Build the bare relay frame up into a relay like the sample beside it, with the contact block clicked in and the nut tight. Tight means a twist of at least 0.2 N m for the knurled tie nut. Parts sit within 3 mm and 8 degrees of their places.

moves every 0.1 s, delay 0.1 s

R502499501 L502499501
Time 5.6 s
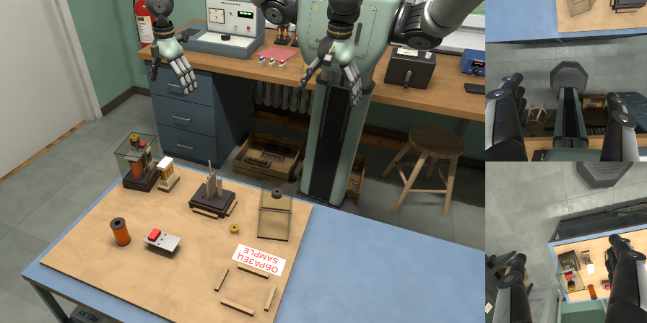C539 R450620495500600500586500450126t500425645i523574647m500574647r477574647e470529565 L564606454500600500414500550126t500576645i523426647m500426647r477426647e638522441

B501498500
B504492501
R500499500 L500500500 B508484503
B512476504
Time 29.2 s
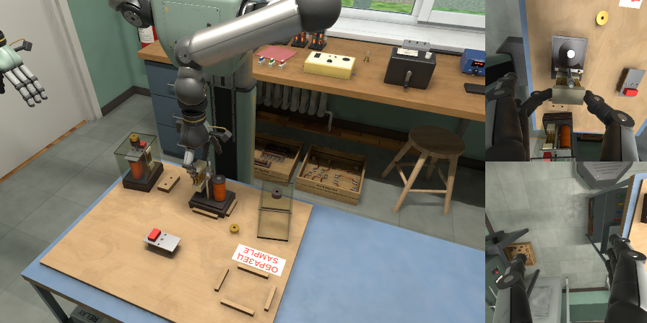C539 R339620477500600500592500461126t500425645i523574647m500574647r477574647e350529549 L476649429500600500462500407044t500535645i523418644m500474646r477418644e544547433

hold
L504499499
L508499498499501501500
L509499498
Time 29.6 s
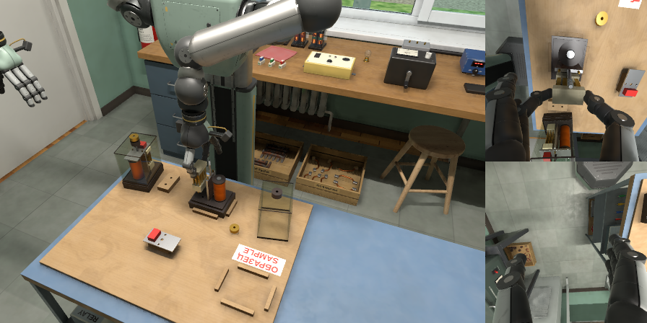C539 R339620477500600500592500461126t500425645i523574647m500574647r477574647e350529549 L477649428499600499462499408044t500535645i523418644m500474646r477418644e546547433

L508500498500501501500
L505504499
L503508500
L501508501
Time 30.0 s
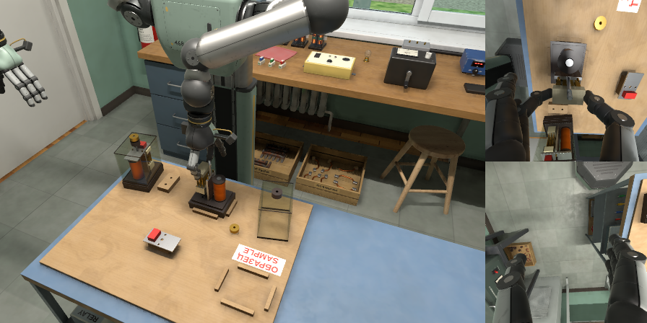C539 R340620477500600500592500461126t500425645i523574647m500574647r477574647e350529549 L479651427498600499461499408044t500535645i523418644m500474646r477418644e548549433

L500506501
L501504501499500500500
L501504501
hold
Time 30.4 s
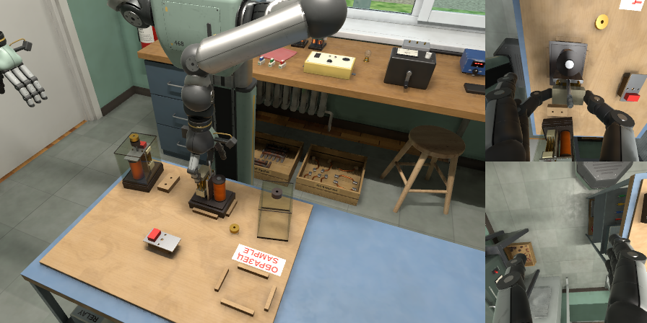C539 R339619477500600500592500461126t500425645i523574647m500574647r477574647e350529549 L479653427498600498461498408043t500535645i523418644m500474646r477418644e547550433

hold
hold
hold
hold
L502500501
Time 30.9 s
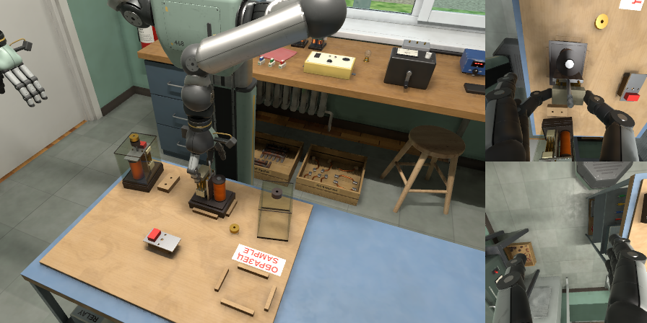C539 R339620477500600500592500461126t500425645i523574647m500574647r477574647e350529549 L479653427498600498461498408043t500535645i523418644m500474646r477418644e547550433

L502497501
L502495501
L501495501
L501496502
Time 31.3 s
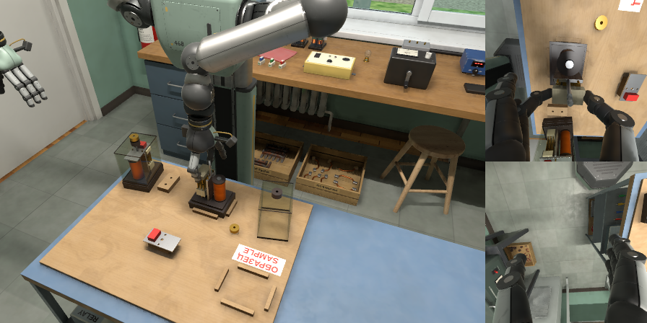C539 R339620476500600500592500461126t500425645i523574647m500574647r477574647e350529549 L479652427498600499461498408044t500535645i523418644m500474646r477418644e548549433

L501498501
hold
hold
hold
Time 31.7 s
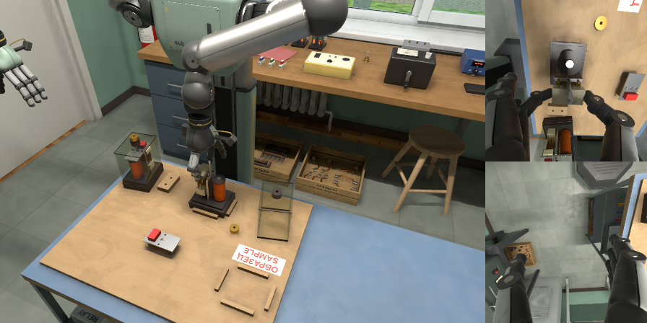C539 R339620476500600500592500461126t500425645i523574647m500574647r477574647e350529549 L479652427498600499461498408044t500535645i523418644m500474646r477418644e548549433

L501499502500500499500
L500500502
L500502501
L501504501
L501505501
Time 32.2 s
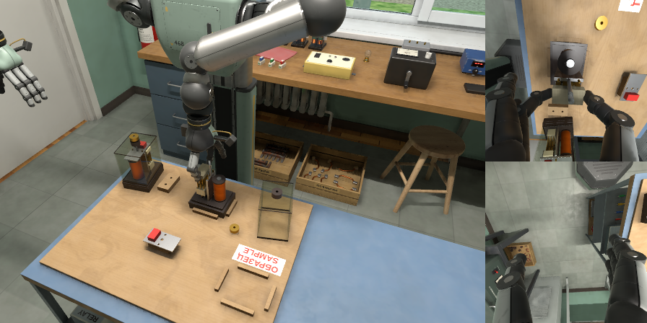C539 R339620477500600500592500461126t500425645i523574647m500574647r477574647e350529549 L479652428499600499461499408044t500535645i523418644m500474646r477418644e547550433

L501504501
L501502501
hold
L501500501
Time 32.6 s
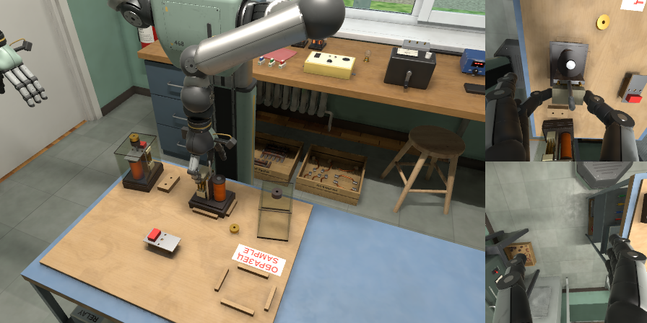C539 R339620476500600500592500461126t500425645i523574647m500574647r477574647e350529549 L479654428499600499461499408044t500535645i523418644m500474646r477418644e546550432

hold
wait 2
L501502501
L501505501
L501507500
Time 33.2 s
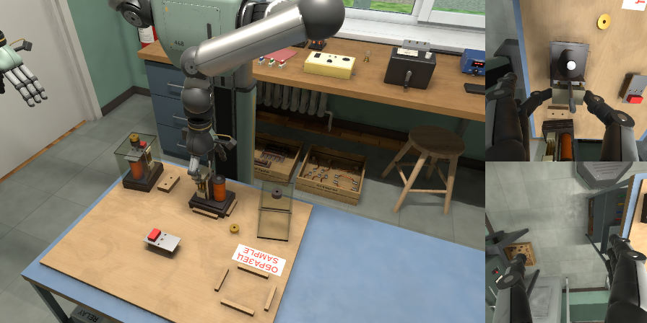C539 R339620477500600500592500461126t500425645i523574647m500574647r477574647e350529549 L479656428499600499461499408044t500535645i523418644m500474646r477418644e546551432

L501506500
L501505501
hold
L501502500
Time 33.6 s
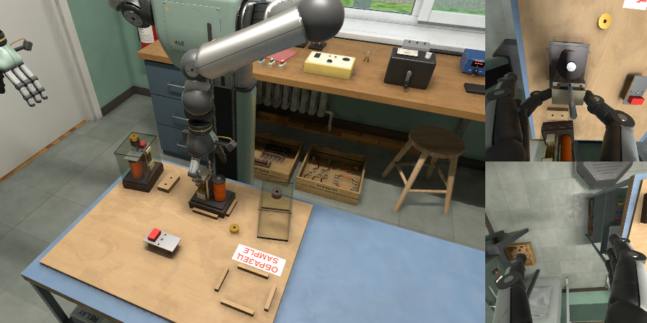C539 R340619477500600500592500461126t500425645i523574647m500574647r477574647e350529549 L479656428499600498461498408043t500535644i523418644m500474646r477418644e546552432

L501499500e497498500
L501497501e497496501
L501496501
L500495501500500500500
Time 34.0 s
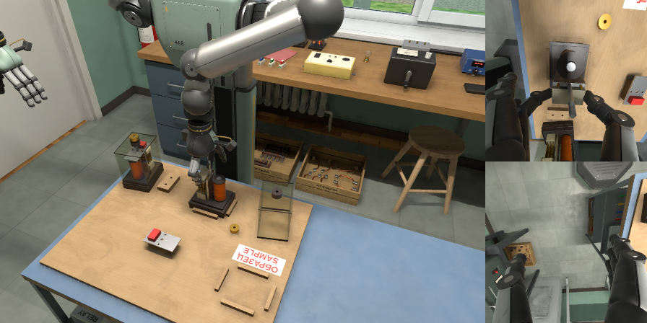C539 R339620476500600500592500461126t500425645i523574647m500574647r477574647e350529549 L479656427500600499461499408044t500535644i523418644m500473646r477418644e546551432

hold
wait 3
L500498501t500489498m500519495
L500499501t500501500m500501500
Lm500499500
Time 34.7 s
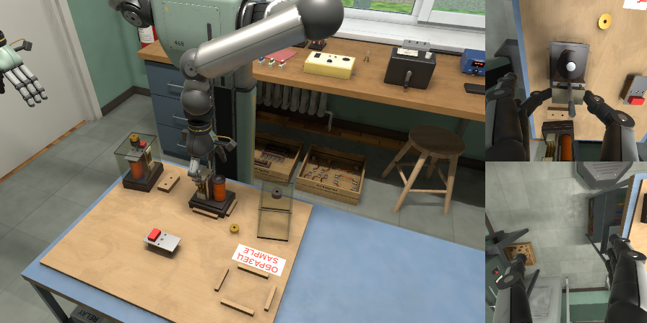C539 R340619476500600500592500461126t500425645i523574647m500574647r477574647e350529549 L479656428500600499461499408046t500535645i523418644m500472647r477418644e546550432

L500498501
L501491501t500500499
L500482499t500501500m500500499
L495474492t500505500i500499499m500496499r500499499
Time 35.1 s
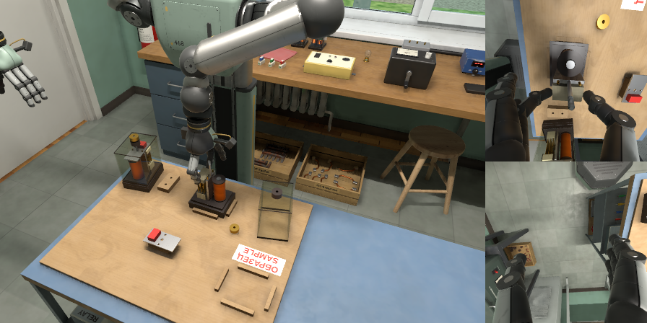C539 R339620476500600500592500461126t500425645i523574647m500574647r477574647e350529549 L479652427499600499461499408048t500536644i523418644m500471647r477418644e546549433

L488471483501500500500t500508501i500489493m500489500r500489493
L479473471t500511500i500484490m500486500r500484490
L473480463502500499500t500508500e465490499
L470487458t500504500i500490492m500494500r500490492
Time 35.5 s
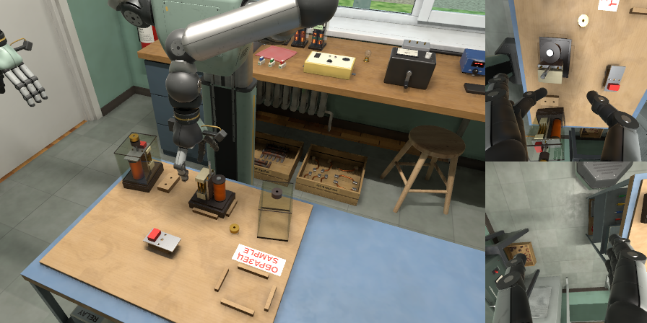C539 R340619477500600500592500461126t500425645i523574647m500574647r477574647e350529549 L470641416500600501461501408070t500546645i523404635m500458646r477404635e538544434

L469493457501500499500t500501500
L470503459t500499500r500496496
L471511460500499500500i500496496
L475523464501499500500i500496496
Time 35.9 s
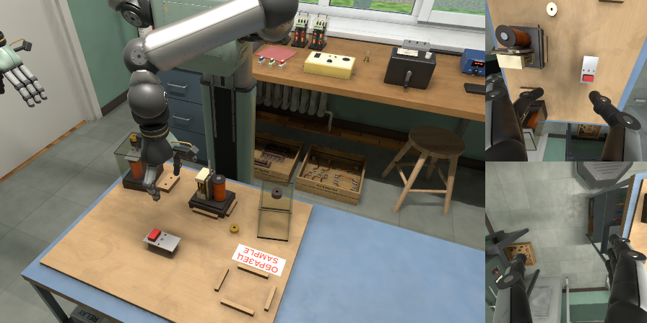C539 R339620477500600500592500461126t500425645i523574647m500574647r477574647e350529549 L456641397501600503461504408072t500546645i523403634m500456647r477403634e517547432

L480533469
L487536479
L495533490r500496497
L500526497i500496497
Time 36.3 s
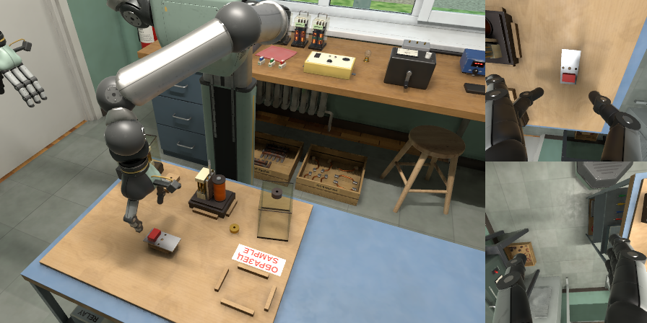C539 R339620476500600500592500461126t500425645i523574647m500574647r477574647e350529550 L449656387502600505462505408072t500546645i523403634m500456647r477402634e503559431

L502517500
L502510501r500496496e497512498
L501505501i500496496e496509499
L501502500r500496497e496506500
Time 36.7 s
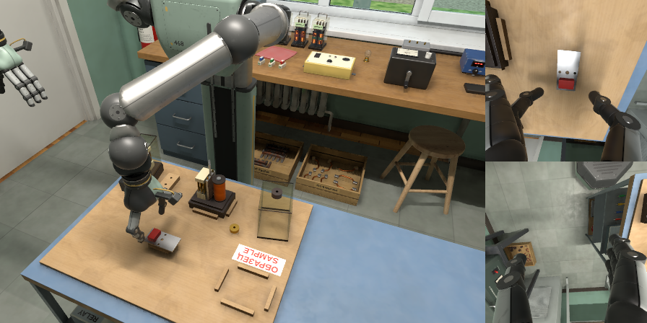C539 R339620477500600500592500461126t500425645i523574647m500574647r477574647e350529550 L449661387501600504462504408072t500546645i523400632m500456647r477401632e503563430

Li500496497r500497498
Lr500497497
Lr500499499
Li500499499r500498498
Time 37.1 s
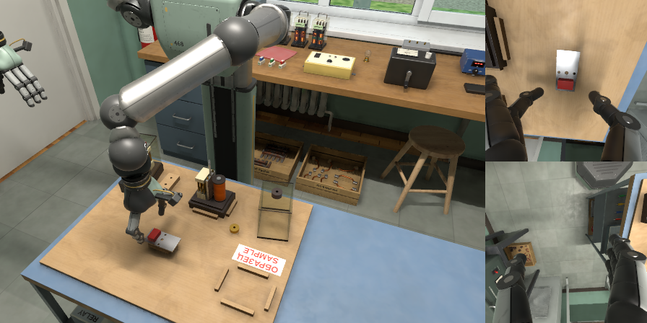C539 R339620477500600500592500461126t500425645i523574647m500574647r477574647e350529550 L449662387501600504462504408072t500546645i523398629m500456647r477399631e503563430

hold
L501500501t500498500m500502500r500498498
L502506502t500495500m500505500
L502513503t500491500m500509500
L502518504t500489500m500511500
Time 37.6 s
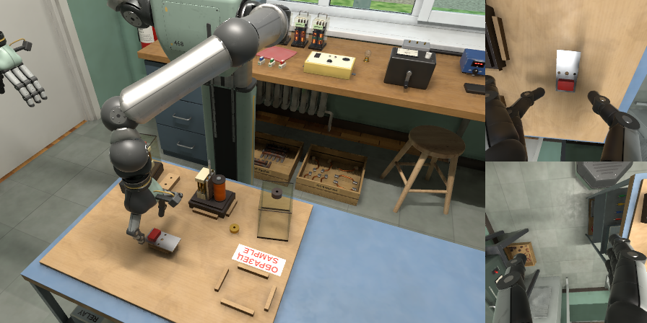C539 R339620477500600500592500461126t500425645i523574647m500574647r477574647e350529550 L449665387501600504462504408064t500542645i523397629m500461647r477400631e503565430

L502519503t500488500m500511500
L502515502t500488500m500511500
L501508501t500488500m500512500
L501504502t500488500m500512500
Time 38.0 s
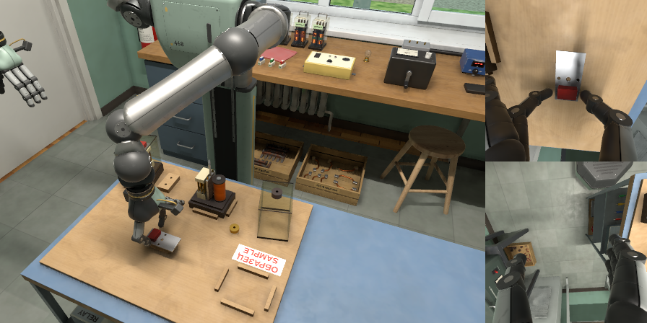C539 R339620476500600500592500461126t500425645i523574647m500574647r477574647e350529550 L449671388501600504462504408037t500529645i523397629m500474647r477400631e503569430

Lt500498499m500503499r500498498
Lt500492498i500503503m500512496r500500499
Lt500484494i500506505m500524490r500502502
Lt500478492i500506505m500531486r500505504
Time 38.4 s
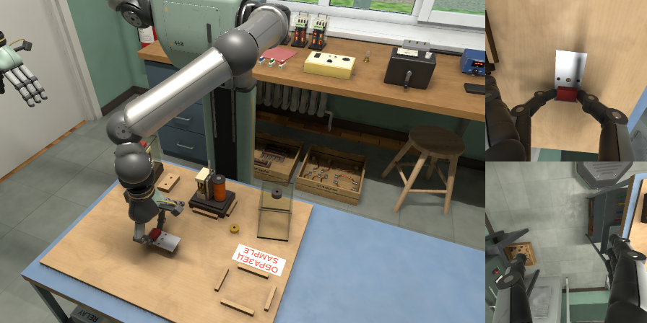C539 R339620477500600500592500461126t500425645i523574647m500574647r477574647e350529550 L449672388501600504462504408027t500524645i523400631m500480646r477402634e503569429

Li500506505m500529486r500505504
L502499501t500478491i500506505m500531485r500506504
Li500506505r500505504
Li500506504r500504503
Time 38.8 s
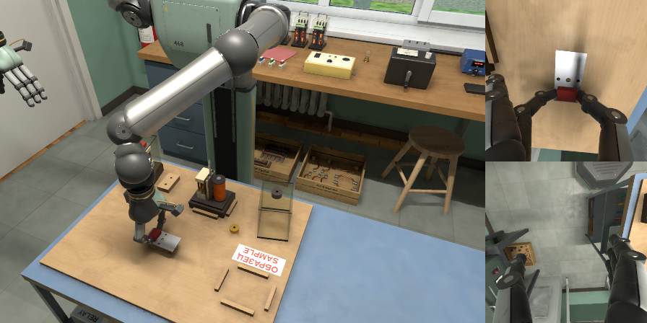C539 R339620477500600500592500461126t500425645i523574647m500574647r477574647e350529550 L449672388501600504462504408026t500523644i523407637m500480646r477409638e503569429

Lr500505503
L501498501i500503502r500502501
L501493501t500479492i500504502r500501501
L501486501i500504502r500503501
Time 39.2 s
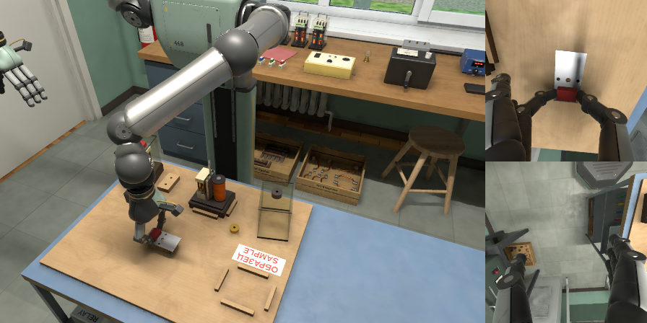C539 R339620477500600500592500461126t500425645i523574647m500574647r477574647e350529550 L449671388501600504462504408026t500523644i523412641m500480646r477412640e503569429

L502477501
L503469503i500504502r500502501
L508460509501500500500i500504502r500504502
L515456516
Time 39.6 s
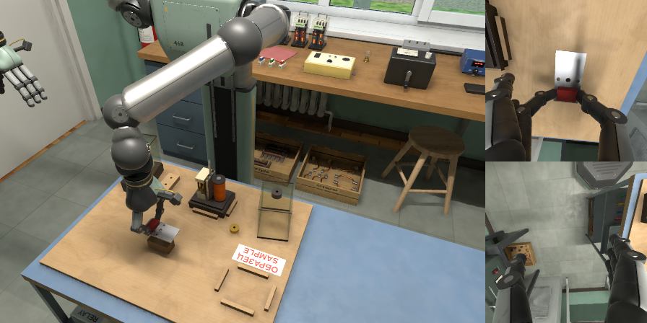C539 R339620477500600500592500461126t500425645i523574647m500574647r477574647e350529550 L450658390501600504462504408026t500523644i523417643m500480646r477416642e507561430

L521455521i500503501
L525458525i500503501r500503501
L527462529e535472506
L527466531i500502501r500503501e533468511
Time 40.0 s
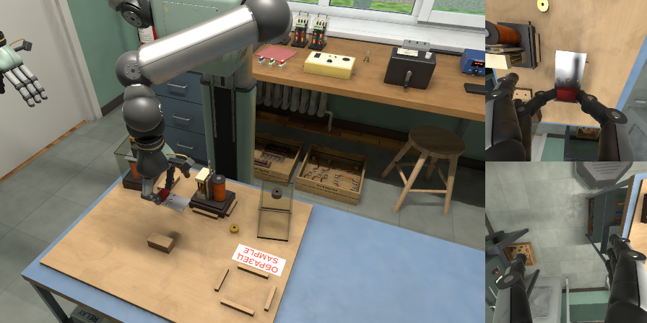C539 R339619477500600500592500461126t500425645i523574647m500574647r477574647e350529550 L460640400501600504462504408026t500523644i523421644m500480646r477421644e523548432

L529471534e534473512
L530475535e536482511
L528483532e532490509
L524491527e524490509
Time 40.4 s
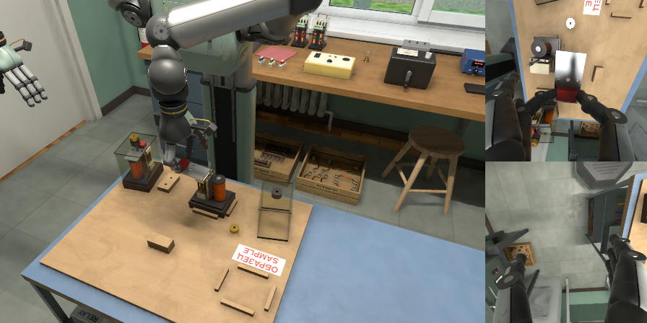C539 R339620477500600500592500461126t500425645i523574647m500574647r477574647e350529549 L472630414501600504462504408026t500523644i523422645m500480646r477422645e539538437

L515501518e511491507
L507508510e503497502
L502509504
L501505501
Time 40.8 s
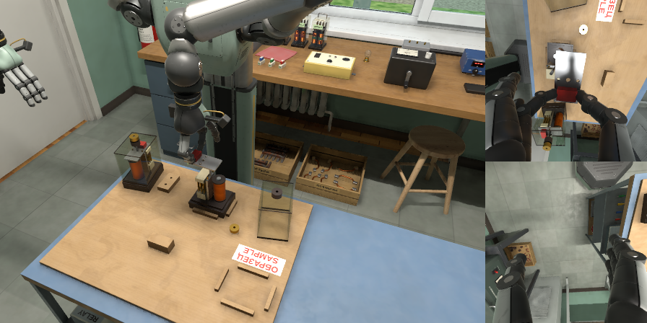C539 R339620477500600500592500461126t500425645i523574647m500574647r477574647e350529549 L476632419501600504462505408026t500523644i523422645m500480646r477422645e543537438

L501502501
hold
hold
L501499501
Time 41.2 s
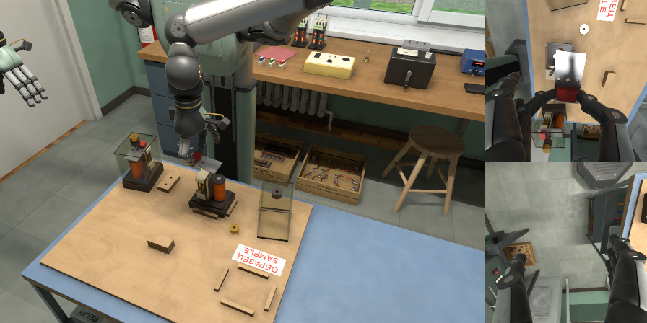C539 R339619477500600500592500461126t500425645i523574647m500574647r477574647e350529549 L476633419501600505462505408026t500523644i523422645m500480646r477422645e543537438

hold
hold
L503499508499500499500
L505499515
L506499518498500498500
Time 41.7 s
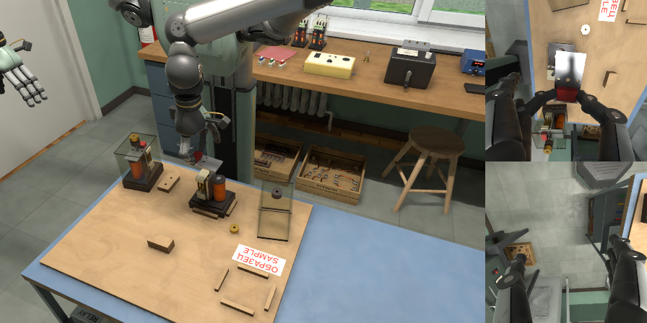C539 R339620476500600500592500461126t500425645i523574647m500574647r477574647e350529549 L477633422502600504462504408026t500523644i523422645m500480646r477422645e544537438

L507499517
L505499512499499499500
L503500506
L502505503500500499500
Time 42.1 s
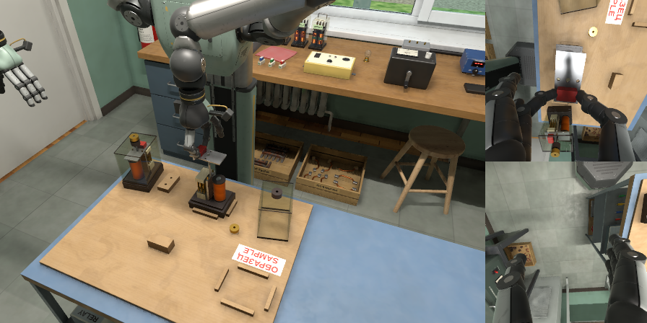C539 R339620477500600500592500461126t500425645i523574647m500574647r477574647e350529549 L479633427504600502463503407026t500523644i523422645m500480646r477422645e545536439

L501510501
L501509501
L501506501
L501503501
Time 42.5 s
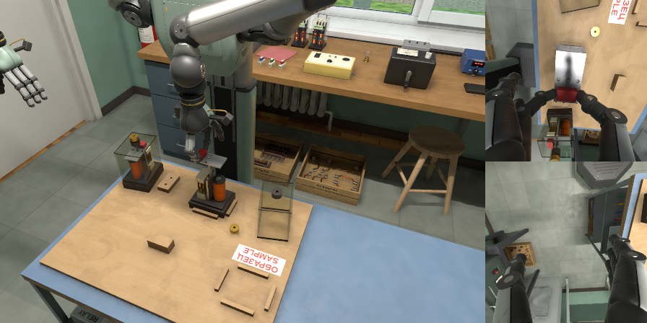C539 R339620476500600500592500461126t500425645i523574647m500574647r477574647e350529549 L479637427505600502463504407026t500523644i523422645m500480646r477422645e544538437

L501503501
L501503501
L501504501
hold
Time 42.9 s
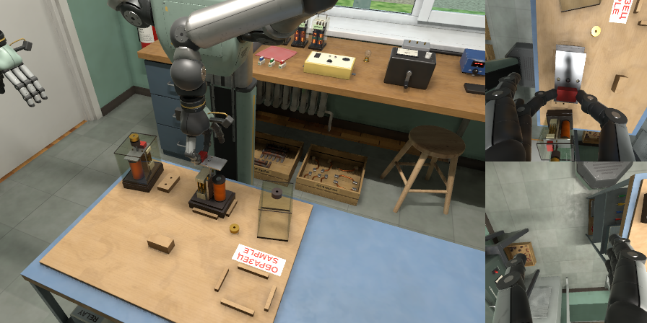C539 R339620477500600500592500461126t500425645i523574647m500574647r477574647e350529549 L479639427505600502463504407026t500523644i523422645m500480646r477422645e544539437

hold
hold
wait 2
L501505500
L501512501
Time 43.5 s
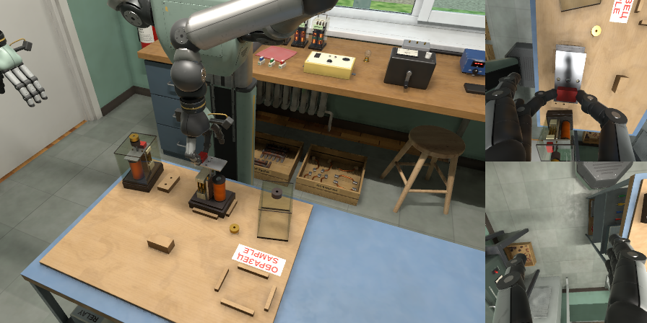C539 R339620477500600500592500461126t500425645i523574647m500574647r477574647e350529549 L479640427505600502462504407026t500523644i523422645m500480646r477422645e544540436

L501519501e495508495
L501522501e494510494
L501517501e496510494
L501509501e498506496
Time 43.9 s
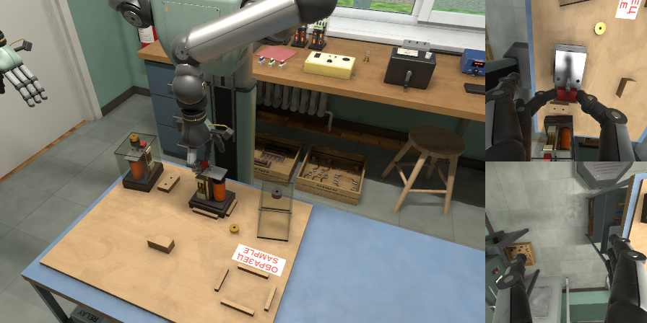C539 R339620476500600500592500461126t500425645i523574647m500574647r477574647e350529549 L479648427505600502462504407026t500523644i523422645m500480646r477422645e542544434

L501506501e498503498
L501505501
L501504501
L501502501
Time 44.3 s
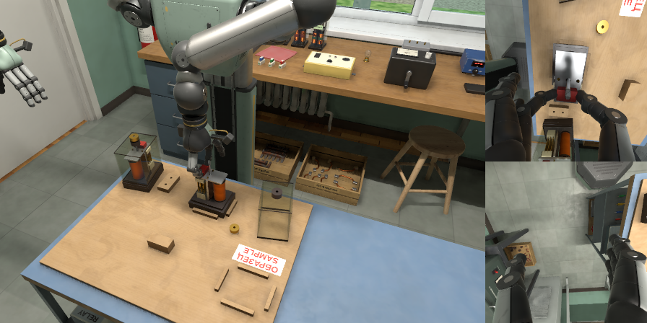C539 R339620477500600500592500461126t500425645i523574647m500574647r477574647e350529549 L479651427505600502462504407026t500523644i523422645m500480646r477422645e541545434

L501501501
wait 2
Lt500489496m500516494
L501500501t500501500m500501500
Lm500499500
L501498501
L501490500t500501500
L503481499m500499500
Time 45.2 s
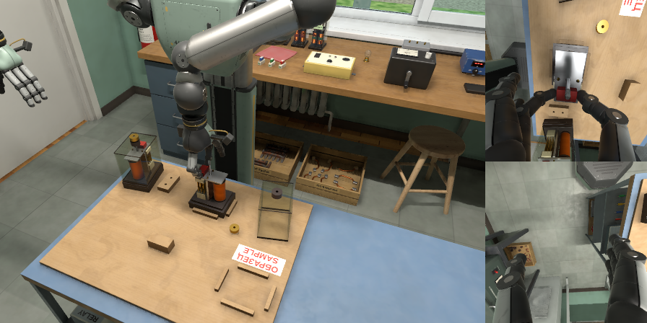C539 R339620476500600500592500461126t500425645i523574647m500574647r477574647e350529549 L479650427505600502462504407030t500525644i523422645m500478646r477422645e542544434

L514477495500498501500t500505500i500498499m500496500r500498499
L528479490500496501500t500509500i500487493m500491500r500488494
L541485485499495501500t500511500i500486492m500488500r500486492e538497513
L549492482499494501500t500512500i500486492m500487500r500486492e542503514
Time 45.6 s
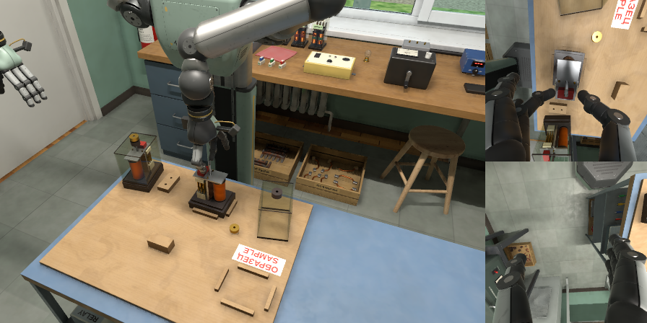C539 R339620477500600500592500461126t500425645i523574647m500574647r477574647e350529549 L486641424504600502466503406041t500531645i523415642m500472646r477415642e554541438

L553498479500493501500t500513500i500488491m500487500r500487491e544510514
L553502478500493501500t500513500i500490492m500488500r500490492e540513514
L552506478499493501500t500513500i500496496m500488500r500493494e537515514
L549507479498494501500t500513500i500498498m500488500e531516513
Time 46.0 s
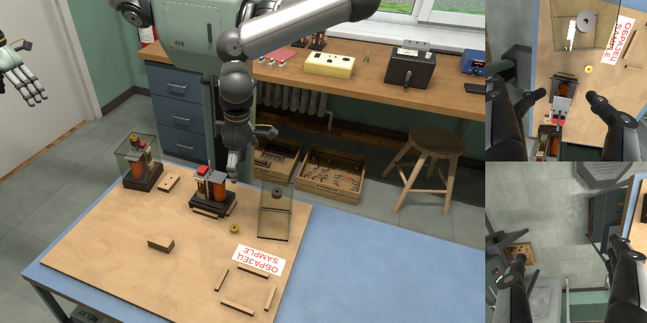C539 R340619476500600500592500461126t500425645i523574647m500574647r477574647e350529549 L509641414501600502476502403071t500545645i523403634m500457646r477401632e573547445

L542507482499495500500t500513500m500488500e524514511
L535507486499495500500t500512500i500497497m500489500e517512508
L524507491499496500500t500513500m500489500
L515506494t500511500i500495496m500489500
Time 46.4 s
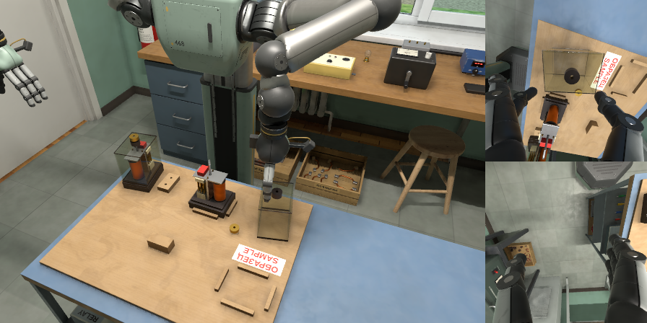C539 R340619476500600500592500461126t500425645i523574647m500574647r477574647e350529549 L526645406499600501483501401099t500559645i523405636m500442647r477398630e583553450

L508505498t500510500m500489500
L503503500t500508500m500492500
L500501501i500496497
Li500496496
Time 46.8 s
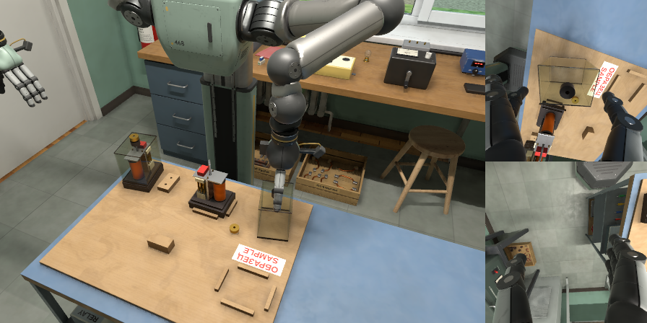C539 R340620476500600500592500461126t500425645i523574647m500574647r477574647e350529549 L529647405500600500484500401124t500571645i523401632m500429647r477398630e583554450

hold
L500499501
hold
hold
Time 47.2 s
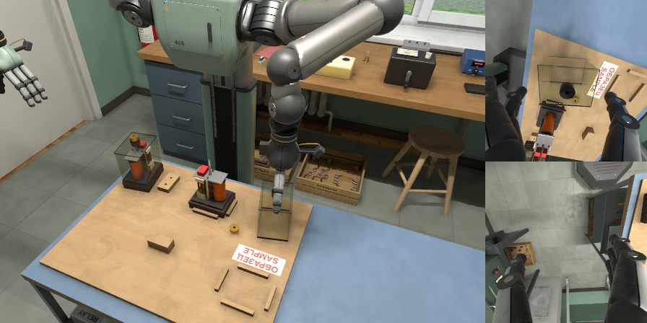C539 R340619476500600500592500461126t500425645i523574647m500574647r477574647e350529549 L529647405500600500484500401126t500573645i523397629m500429647r477398630e583554450

hold
hold
L500499502
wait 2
L500499501
hold
L500501501
L499506500500499500500
L498511500
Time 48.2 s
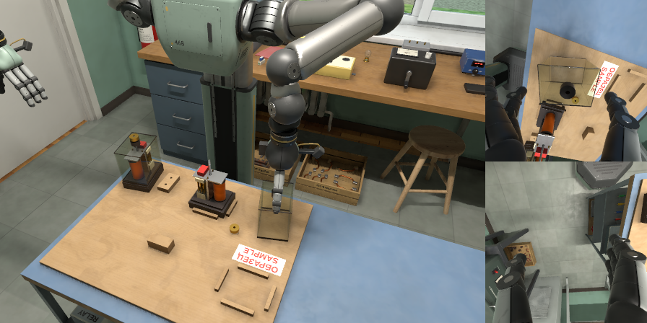C539 R340619477500600500592500461126t500425645i523574647m500574647r477574647e350529549 L529648405500600500485500401126t500573645i523397629m500429647r477398630e583554449

L499515500e500512495
L500516501499500500500
L501511501
L500503501
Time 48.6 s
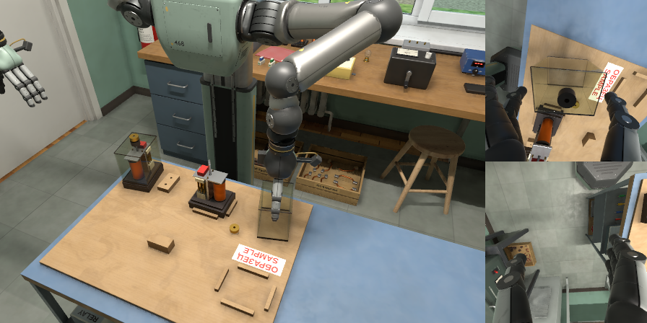C539 R340619476500600500592500461126t500425645i523574647m500574647r477574647e350529549 L528654404500600500485500401126t500573645i523397629m500429647r477398630e583558448

hold
hold
L500502501t500498500m500502500
L500505501t500494500m500505500
